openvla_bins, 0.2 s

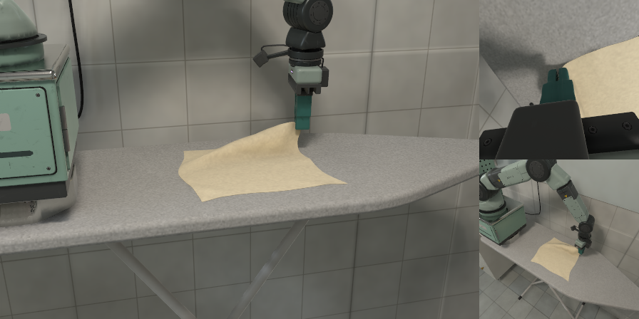R 128 -76 1066, 0 92 38, 8 38 -92, 2. Camera 1248, -1 -94 -35

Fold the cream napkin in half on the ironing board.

134 126 104 138 121 127 1
